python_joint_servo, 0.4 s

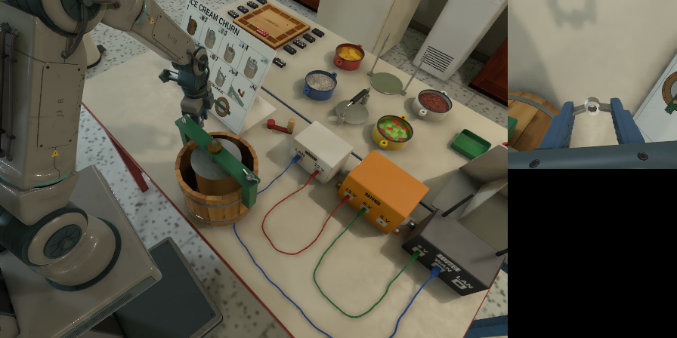R joints -20 30 4 114 -4 36 80, 483 183 115, 1 0 -100, 80 60 0, 41. Torso joints 517. Base. Camera 220 -376 786, 36 41 -84, 79 -61 4
arm.servo_j([-0.355, 0.521, 0.068, 1.987, -0.063, 0.632, 1.390])
arm.gripper.move(0.041)
torso.move(0.517)
base.move(0.000, 0.000, 0.000)

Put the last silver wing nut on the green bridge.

arm.servo_j([-0.285, 0.423, 0.152, 1.949, -0.096, 0.779, 1.116])
arm.gripper.move(0.031)
